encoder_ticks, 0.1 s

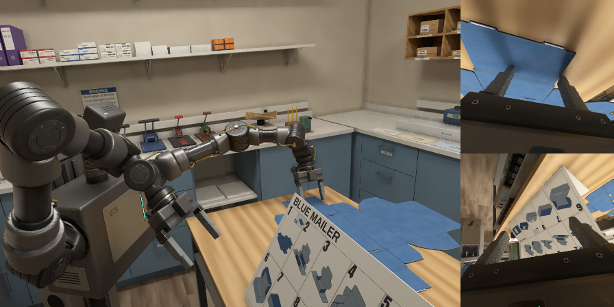R joints 154 17 -107 142 -73 10 -139, 431 -174 197, 65 -14 -74, 21 98 0, 110. L joints 111 39 -129 46 -65 46 45, 664 470 18, 20 -33 -92, 86 51 0, 80. Torso joints 606. Base. Camera 677 -742 594, -26 92 -29, 96 25 -8
3805,2238,825,3658,1216,2165,464,110,3309,2493,583,2576,1311,2577,2565,80,606,0,0,2048

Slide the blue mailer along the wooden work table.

3804,2234,825,3653,1216,2165,462,110,3304,2484,529,2535,1311,2623,2515,80,606,0,0,2048
